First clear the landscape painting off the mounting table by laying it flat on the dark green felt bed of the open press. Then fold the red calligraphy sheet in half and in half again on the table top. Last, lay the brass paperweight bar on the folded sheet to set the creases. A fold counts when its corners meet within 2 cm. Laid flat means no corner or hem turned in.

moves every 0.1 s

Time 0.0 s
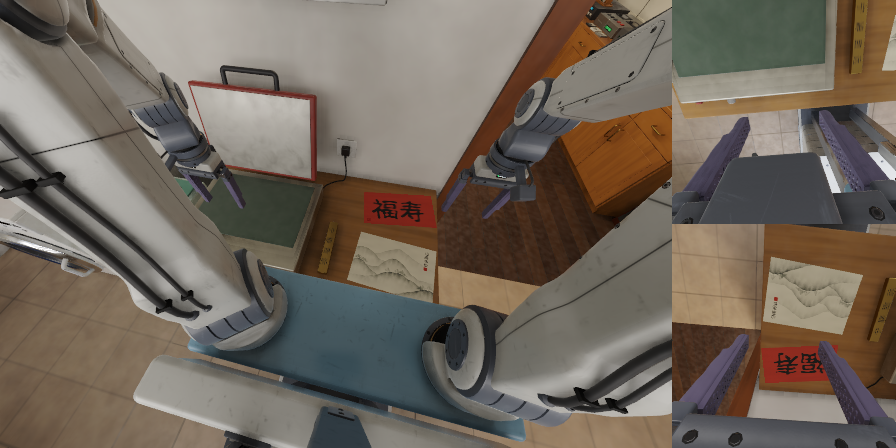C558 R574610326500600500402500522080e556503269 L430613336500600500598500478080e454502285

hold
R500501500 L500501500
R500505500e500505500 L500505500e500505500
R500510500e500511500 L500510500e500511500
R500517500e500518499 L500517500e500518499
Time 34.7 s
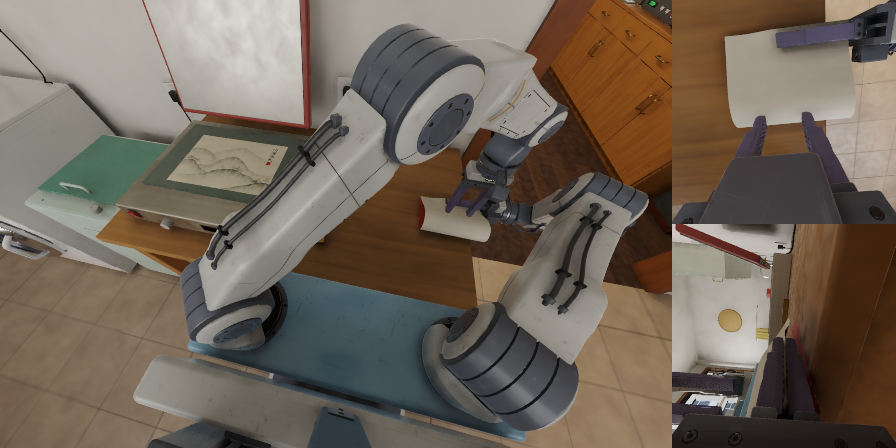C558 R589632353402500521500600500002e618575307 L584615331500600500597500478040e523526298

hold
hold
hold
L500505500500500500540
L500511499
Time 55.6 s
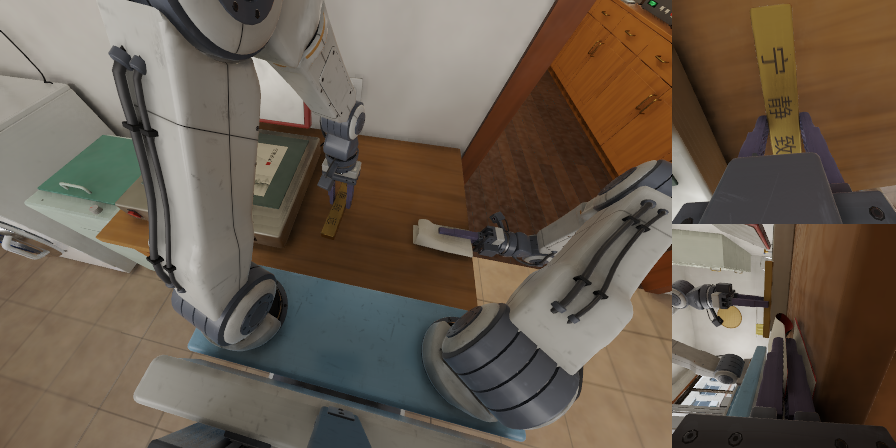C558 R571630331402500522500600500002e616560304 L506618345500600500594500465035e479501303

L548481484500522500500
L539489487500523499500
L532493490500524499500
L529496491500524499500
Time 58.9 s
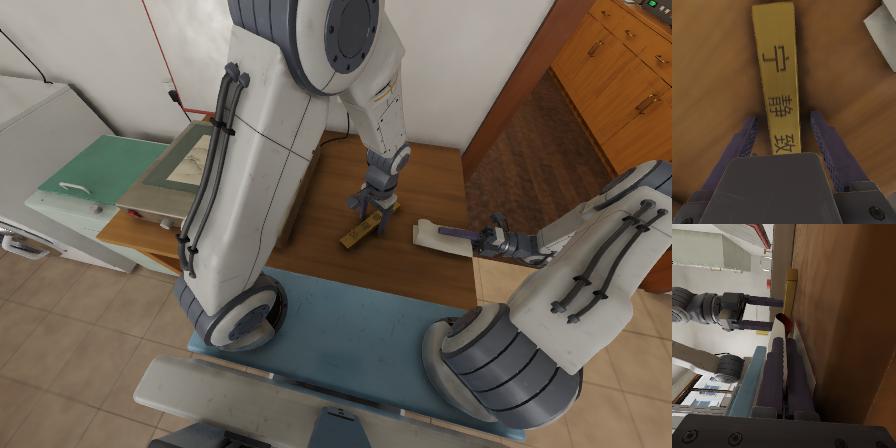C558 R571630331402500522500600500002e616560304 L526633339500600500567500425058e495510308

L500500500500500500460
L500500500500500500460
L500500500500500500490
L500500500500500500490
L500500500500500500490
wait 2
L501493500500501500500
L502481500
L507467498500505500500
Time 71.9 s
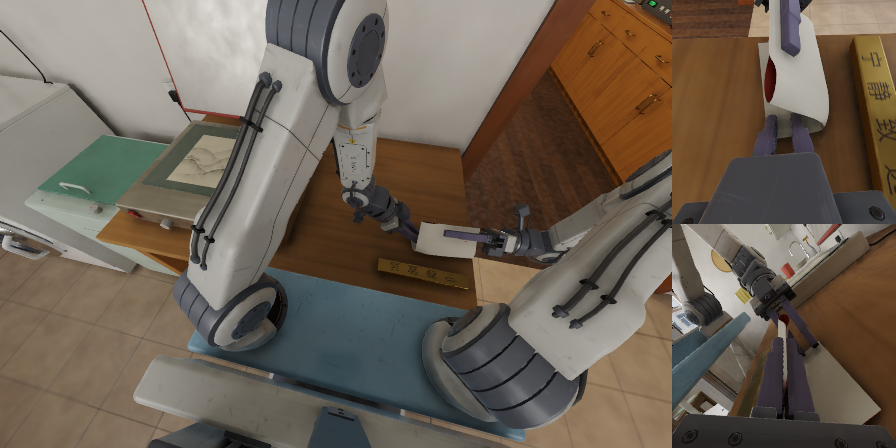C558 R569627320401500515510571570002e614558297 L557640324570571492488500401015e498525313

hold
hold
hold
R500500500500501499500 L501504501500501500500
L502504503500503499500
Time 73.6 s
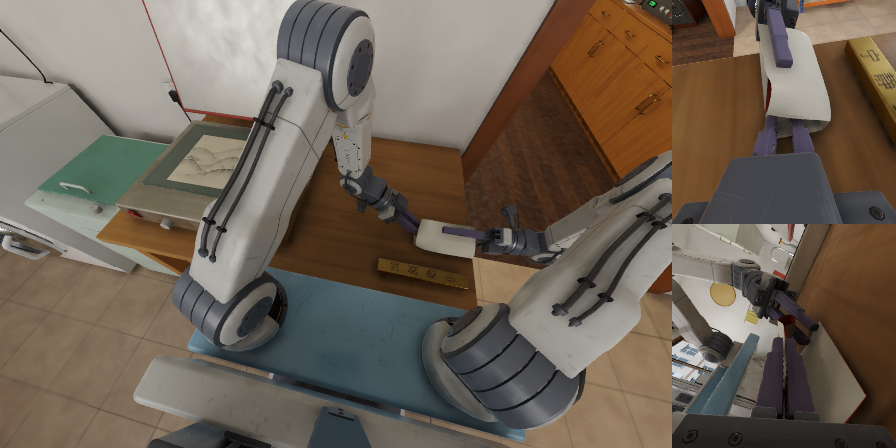C558 R576626324402500518504597525002e621556298 L566634328576561477471500404015e504526322

R501516507474500505500
R501514504483500503500
R500509502491500502500
hold
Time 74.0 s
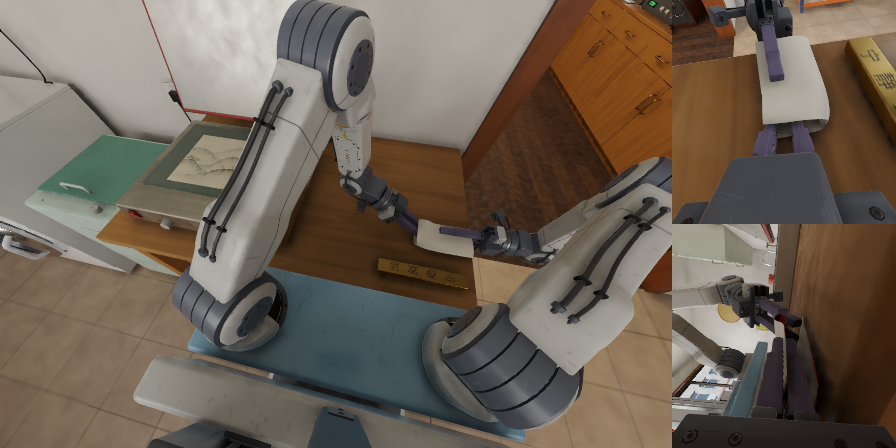C558 R577630326402500518500600501002e621561300 L566634328576561477471500404015e504526322

R499502501498500500500
hold
hold
R500500500
hold
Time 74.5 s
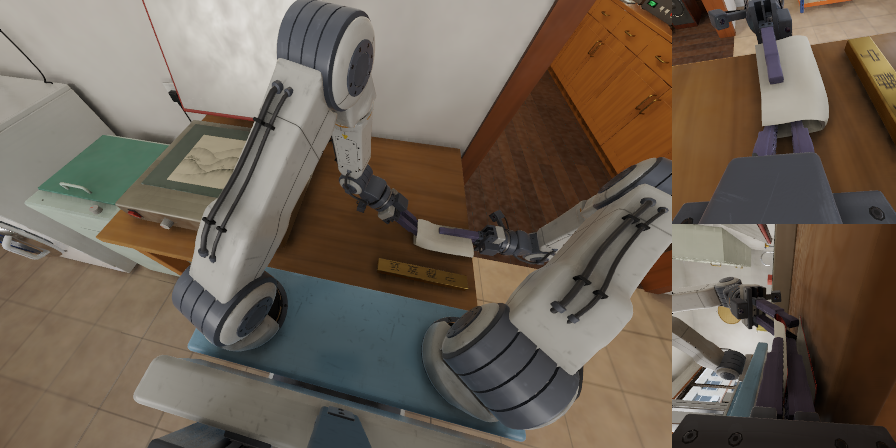C558 R577631326402500518500600500002e621561300 L566634328576561477471500404015e504526322

R500502500
R500505500500500499500
R500507500
R500507500500500498500
R500505500
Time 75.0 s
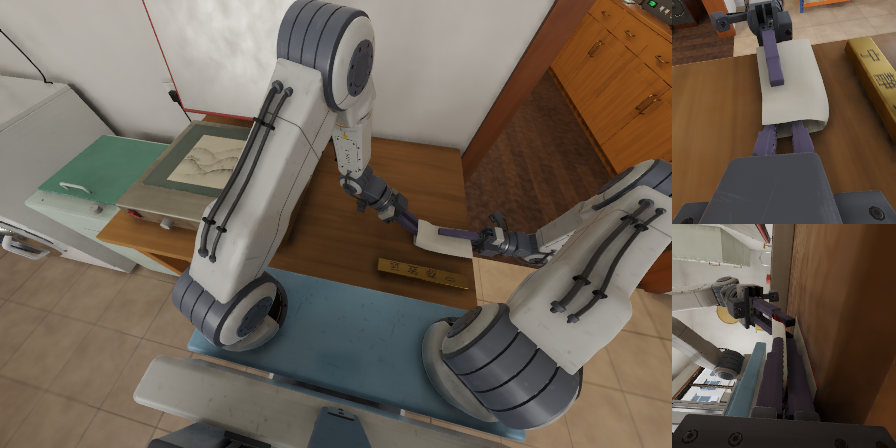C558 R577632326402501518501600500002e622562300 L566634328576561477471500404015e504526322

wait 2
R500505500
R500506500 L499504501
L494502502
R500507500 L487499504
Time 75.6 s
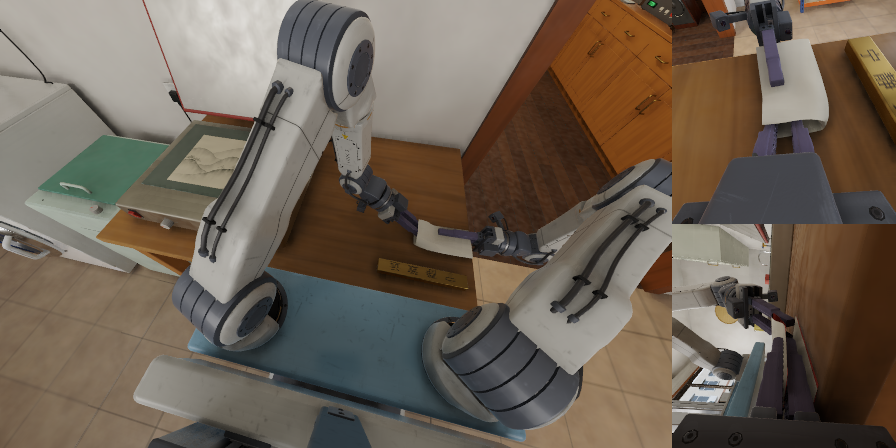C558 R577632326402501518501600500002e622562300 L566634328576561477471500404015e504527322

L477494506501499505500
L470488507502499509500
L468481506504498514500
L469476505505498519500
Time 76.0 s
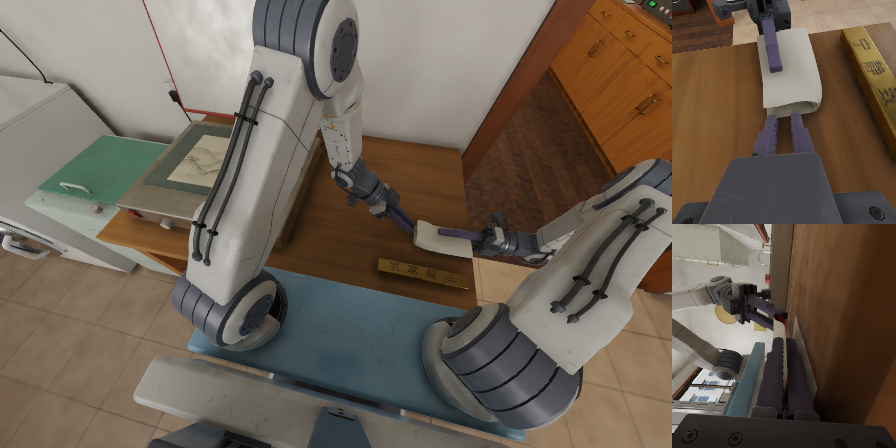C558 R577632326402501518501600500002e622562300 L558631330571567479472500404015e498521319

L478474501507497523500
L488474498507497526500
L502478494507497526500
L512482493507497525500
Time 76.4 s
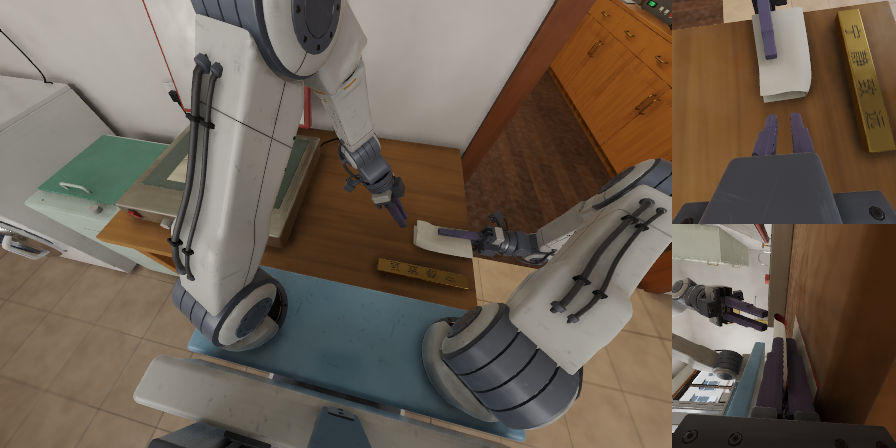C558 R577632326402501518501600500002e622562300 L552623329551585486475499403015e494509304

L520489491507497525500
L524494490507497525500
L525498491506497525500
L524502492506498525500
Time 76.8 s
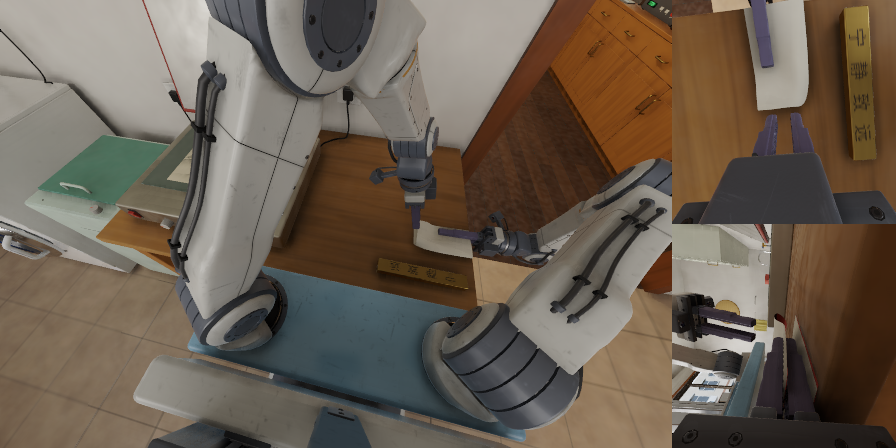C558 R577632326402501518501600500002e622562300 L560620326526596493477499403015e501509296

L519504495506498523500
L513504497506499520500
L507503499504499514500
hold
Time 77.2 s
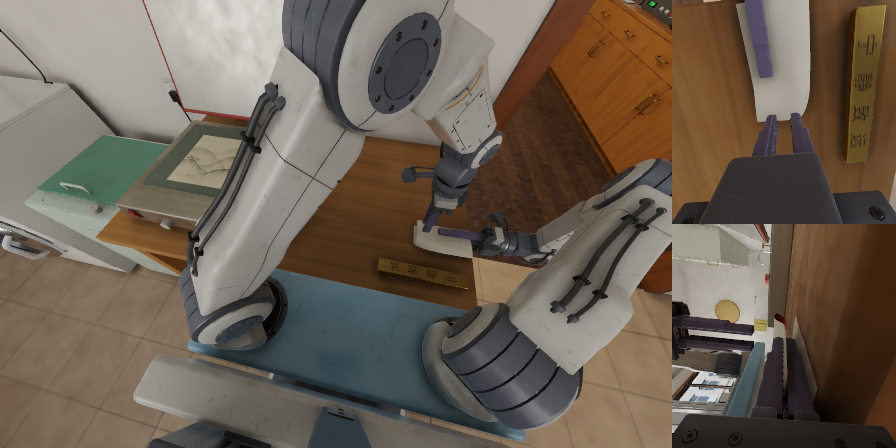C558 R577632326402501518501600500002e621562300 L565621324502600499479500402015e512514295

hold
hold
hold
L503504500494500501517
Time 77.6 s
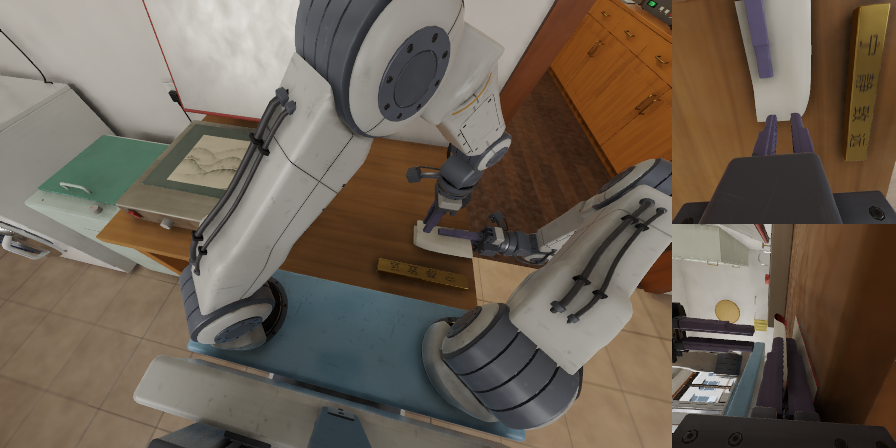C558 R577632326402501518501600500002e622562300 L565621324500600500479500402015e513515295

L505507499487500503500
L505511499480500505500
L503513499478500505500
L501516498478500504500
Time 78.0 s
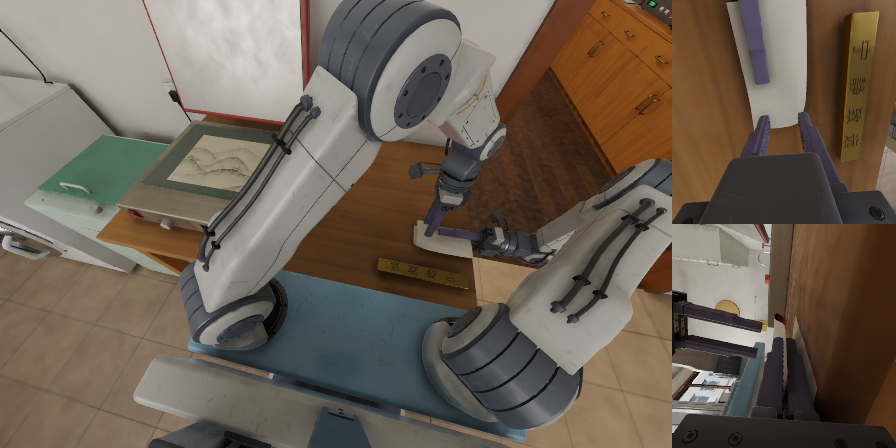C558 R577632326402501518501600500002e621562300 L566624324495598483480482404032e518521301

L500517498480500503500
L500518499485500503500
L500518499
L500517499
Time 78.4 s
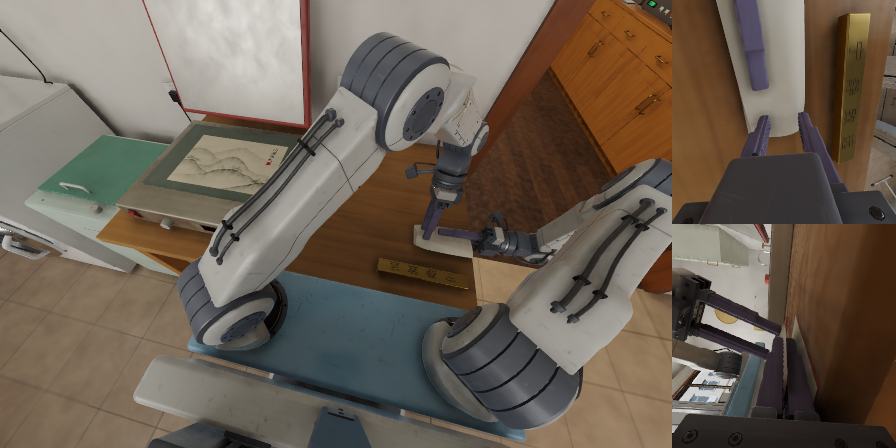C558 R577632326402502518502600500002e622562300 L566630323492593465480464409032e522531309

L500516499501500500500
L500513500507500498500
L499511499512500497500
R500506500500500501500 L499511499517500496500
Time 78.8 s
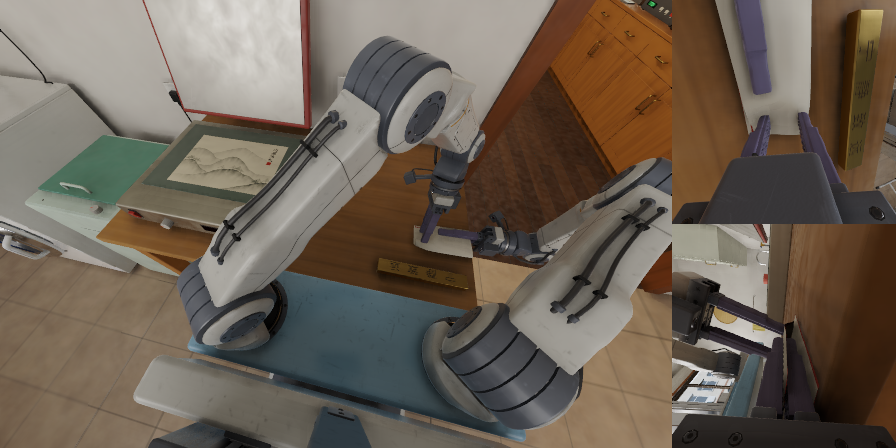C558 R577632326402503518503600500002e621561300 L566633323494595469480469407032e522530308

L499511499519500496500
L499511499519500497500
L499511499518500497500
L498510499515500498500
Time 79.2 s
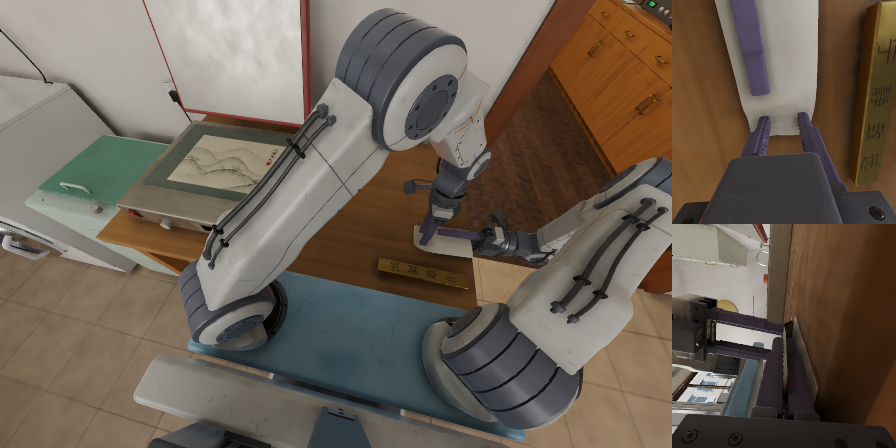C558 R577632326402503518503600500002e621561300 L566635323498599490479490403032e520523301

L498509499511500498500
hold
L499506498
L498499498
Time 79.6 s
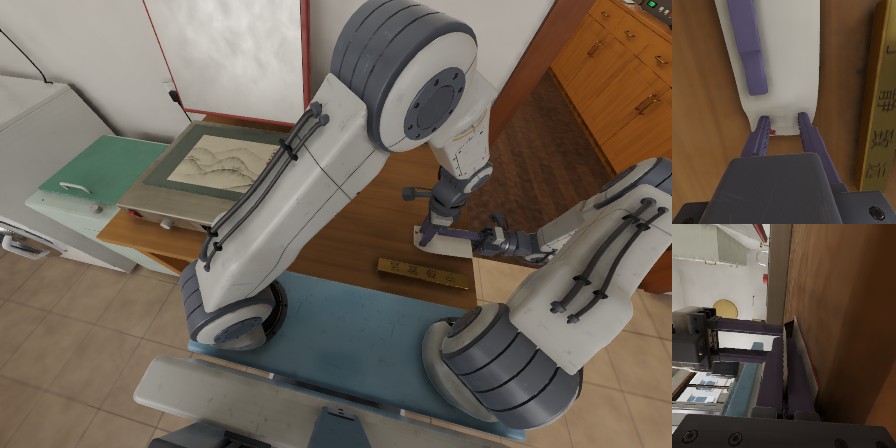C558 R577632326402503518503600500002e621561300 L566635323501600500479500402032e519521298

L498489498
L498475497
L499464497
L500470497
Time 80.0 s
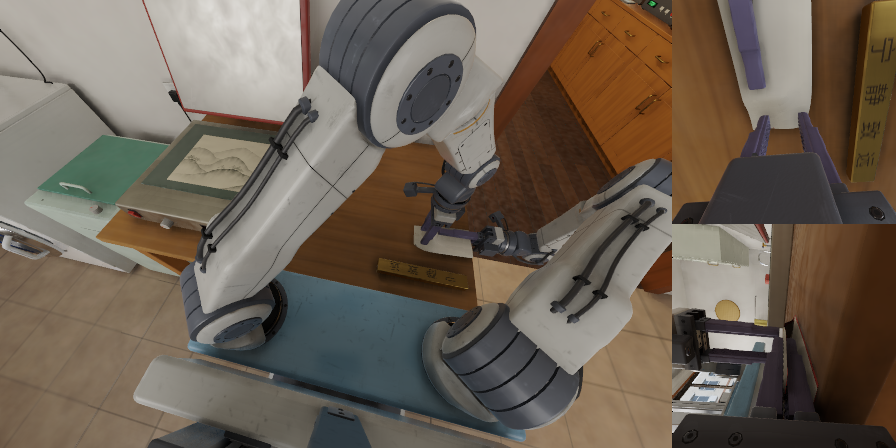C558 R571630330402501519501600500002e616560304 L560627327500600500479500402032e511516300

L500483498
L500494499
hold
hold
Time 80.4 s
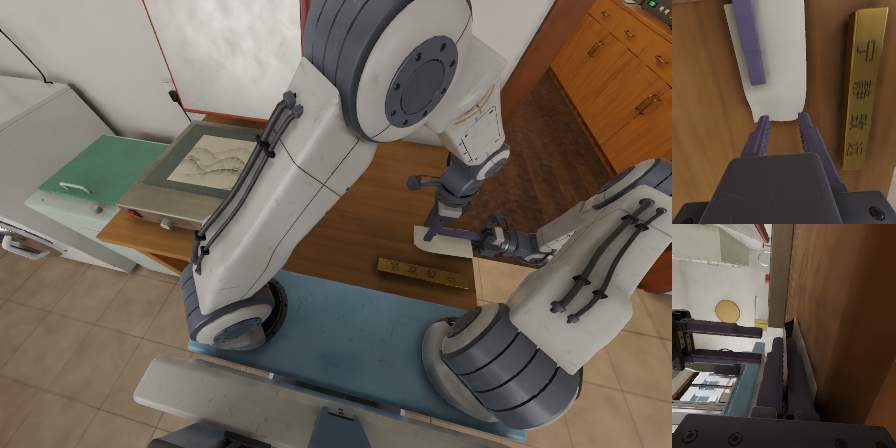C558 R577632326402501518501600500002e621562300 L566625322500600500479500402032e515516294

hold
L498499492500500500522
L496498482
L492498467
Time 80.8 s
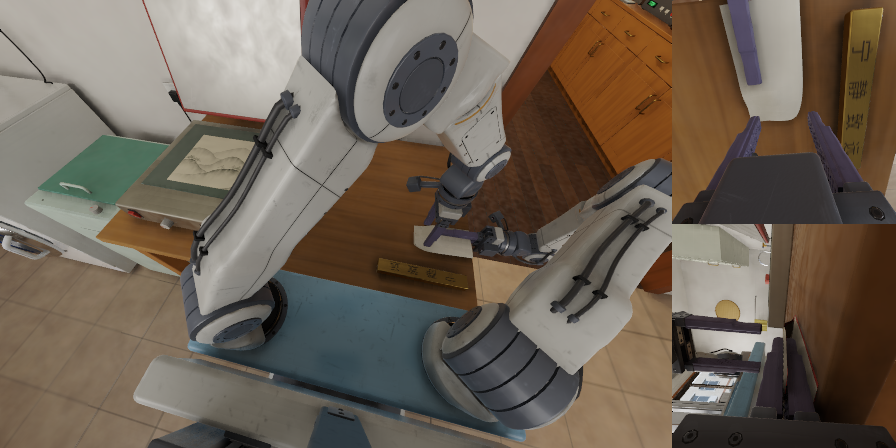C558 R577632326402501518501600500002e621562300 L565624319500600500479500402054e514515293

L490499456
L488503450
L487508450
L489516460
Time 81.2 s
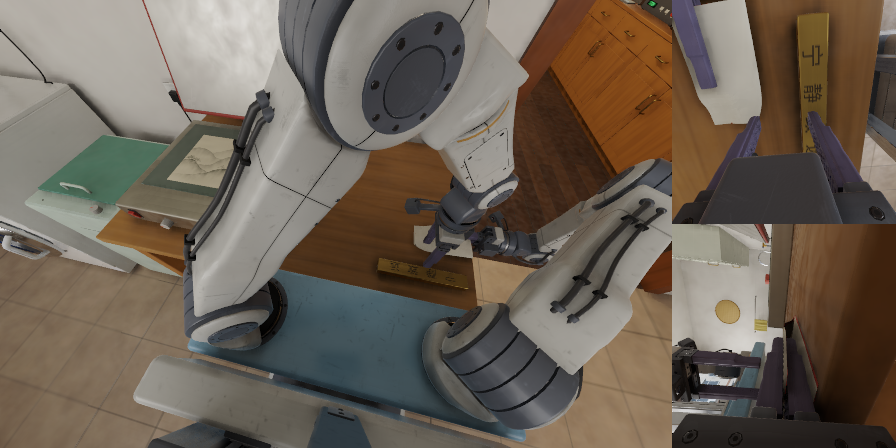C558 R577632326402501518501600500002e621562300 L562625305500600500479500402054e511511285

L493521472
L496524484
L498523492
L499518497
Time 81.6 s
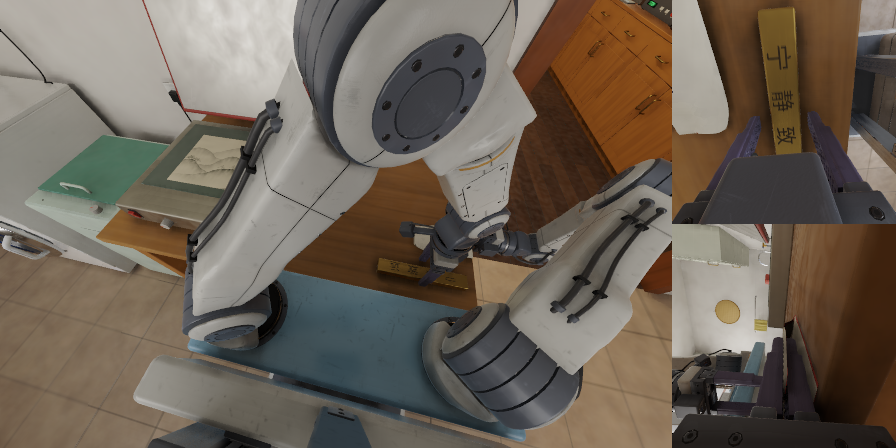C558 R577632326402501518501600500002e622562300 L560632297500600500479500402054e514512283

L500512499
hold
hold
hold
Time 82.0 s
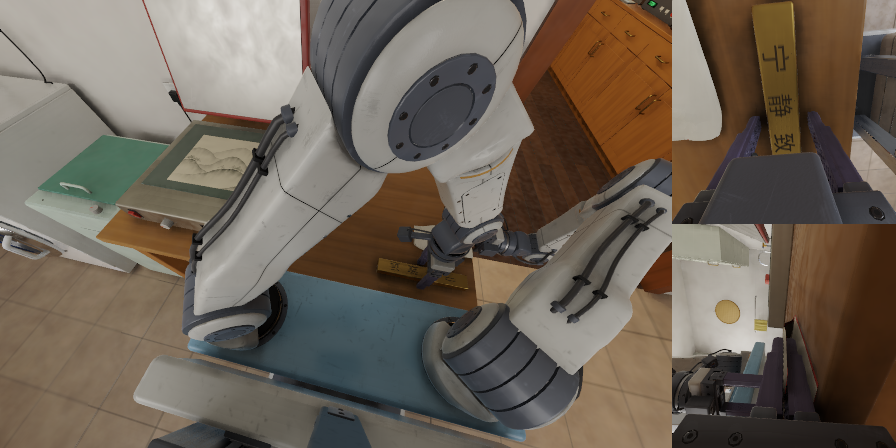C558 R577632326402501518501600500002e622562300 L560635297500600500479500402054e516513284

hold
L500500501500500500460
L500500501500500500460
L500500501500500500460
L500500500500500500490
L500500500500500500490
L500500500500500500490
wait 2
L501496501
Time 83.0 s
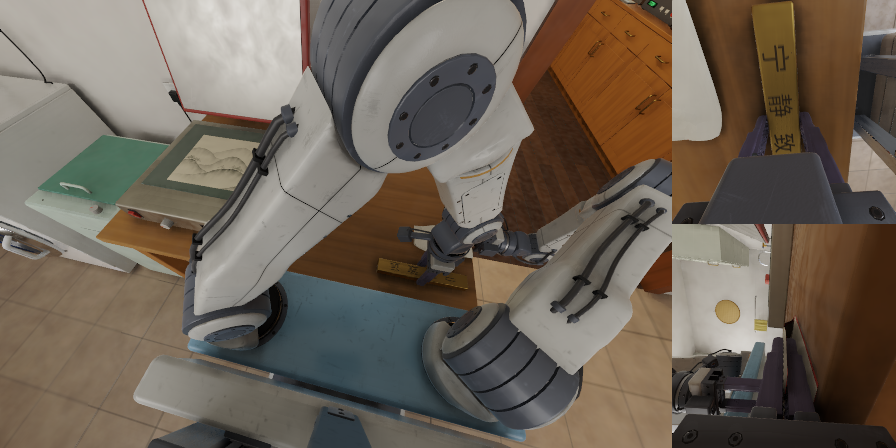C558 R577632326402501518501600500002e621562300 L560635297500600500479500402035e516513284

L501488502
L504478505
L508468511
L513467520
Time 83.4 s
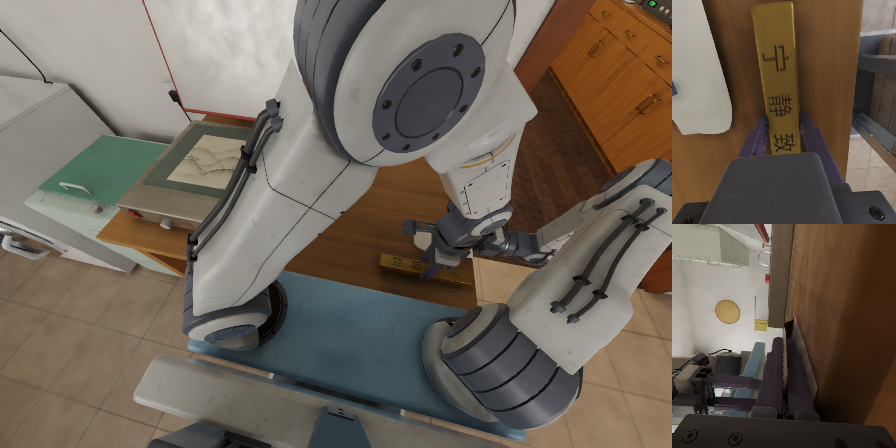C558 R571630330402501519501600500002e616560304 L555627303500600500479500402035e508510288

L518469531
L522477539
L523487544
L520497542
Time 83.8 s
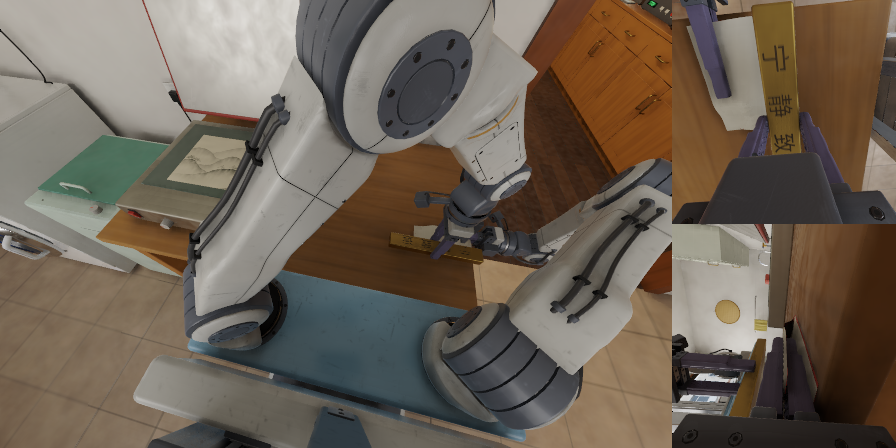C558 R577632326402501518501600500002e621562300 L567623311500600500479500402035e514513288

L516505536
L511509526
L507512515
L503513507
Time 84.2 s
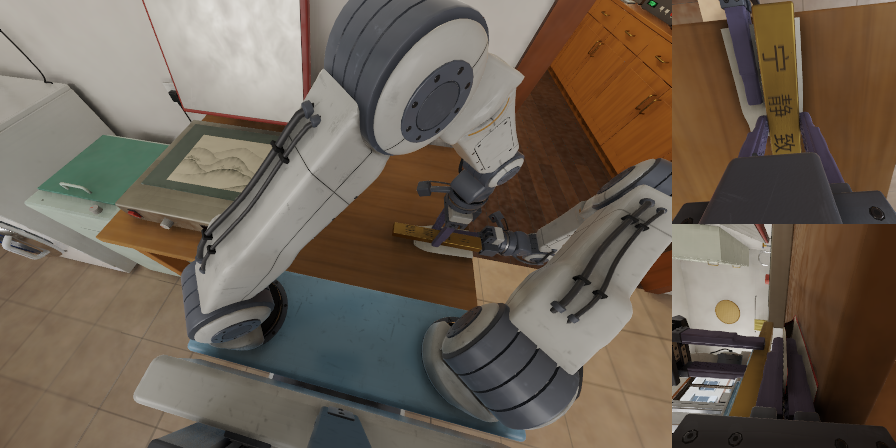C558 R577632326402501518501600500002e621562300 L571627319500600500479500402035e518518293

L501513502
L500510500
L500507500
L501503500
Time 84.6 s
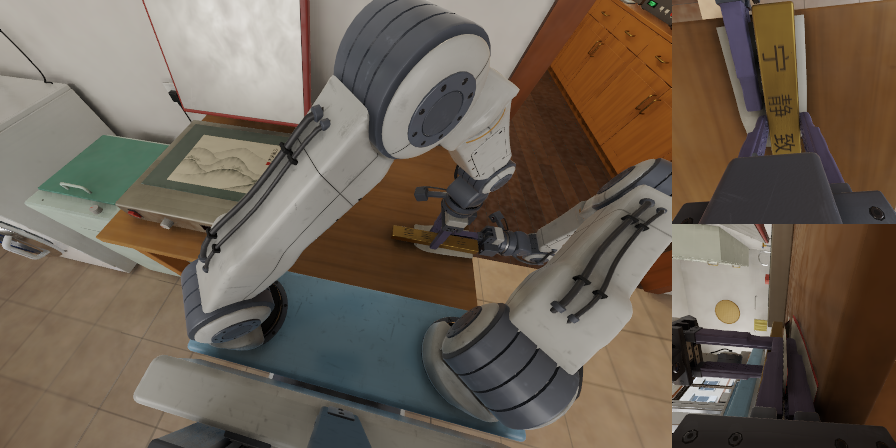C558 R577632326402501518501600500002e621562300 L571631319501600500479500402035e520520294

hold
R500505500
R500502500
R500500500
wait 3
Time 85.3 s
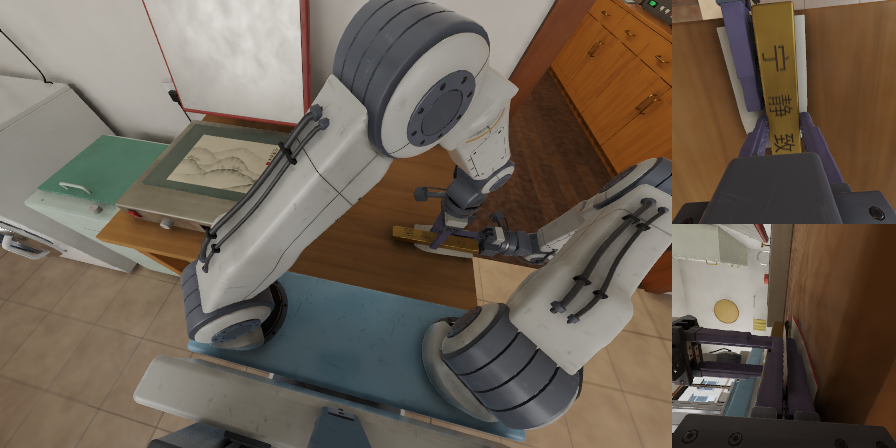C558 R571630330402502519502600500002e616559304 L566629324501600500479500402035e514518299

R500497500499500501511 L499498500
R500494501 L499496500
R501495504
R504497508500500501500
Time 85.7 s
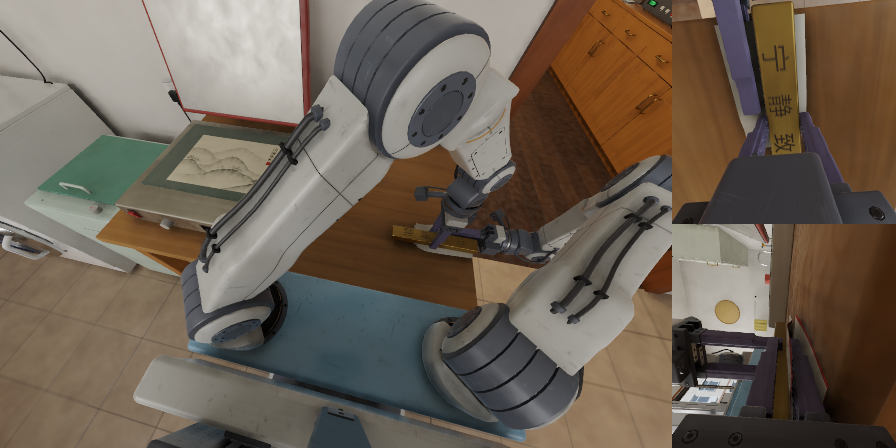C558 R570636327402502519502600499013e615566300 L565636320500600500478500402035e513526295

R508496516501502501500
R513497521501503501500 L501496500
R517495522500503500500
R519492517
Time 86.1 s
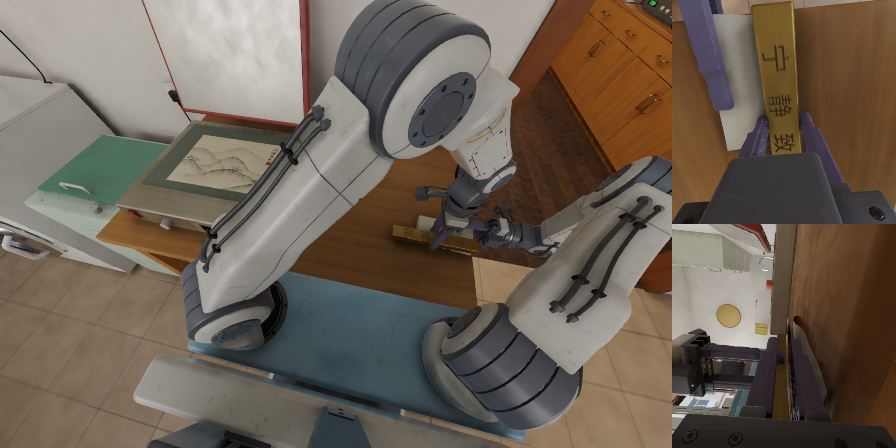C558 R575635333402501521501600500013e614567301 L565636320500600500478500402035e513526295

R517486509
R513482502
R507485499
hold
